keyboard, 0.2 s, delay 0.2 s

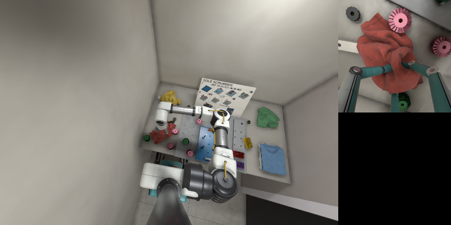R -53 1062 306, 0 100 0, -34 0 -94, 6, tips 0 -5 199, 9 5 200, -11 6 200. Base. Camera 1919, 0 92 40, 100 0 0

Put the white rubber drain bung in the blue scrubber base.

> d1 r13 z40
